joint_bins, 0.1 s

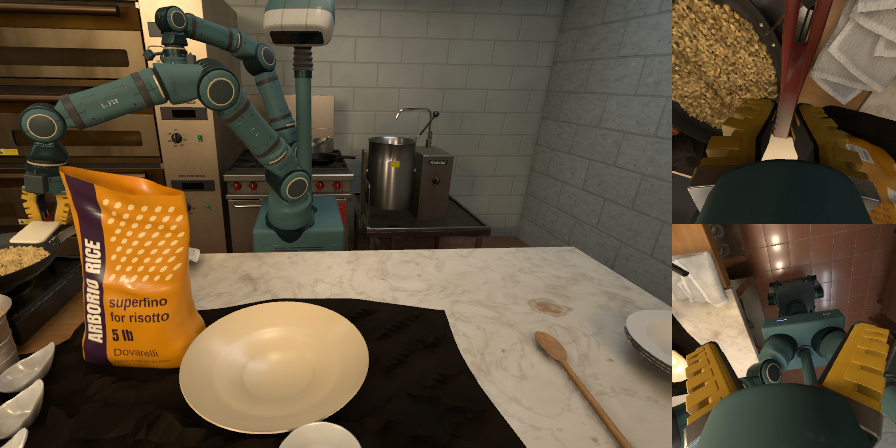R joints -44 19 6 77 -15 99 49, 390 48 448, 0 0 -100, 0 -100 0, 87. L joints 30 23 1 76 -15 63 -109, 540 525 210, 16 2 -99, -98 -12 -17, 14. Torso joints 128. Camera 5 1302 490, -8 -93 -36, -100 8 2

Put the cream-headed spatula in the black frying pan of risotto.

128 128 128 128 128 128 128 254 128 141 129 110 129 131 127 29 128
